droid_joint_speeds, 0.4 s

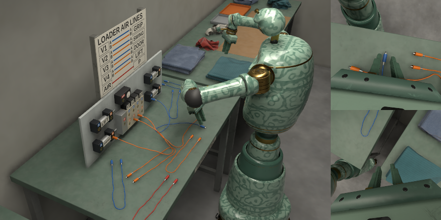R joints 66 77 -49 123 128 -112 35, 400 -337 224, 15 15 -98, 71 -71 0, 26. L joints 86 44 -107 108 130 -100 -92, 328 208 46, -46 3 -89, 7 100 0, 26. Torso joints 359. Base. Camera -201 1751 1234, 36 -74 -57, -89 -45 1

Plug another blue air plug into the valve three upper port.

[0.00, 0.00, 0.00, 0.00, 0.00, 0.00, 0.00, 0.77, -0.17, -0.06, 0.00, -0.13, -0.16, 0.08, -0.10, 0.77, 0.000, 0.000, 0.000, 0.000]
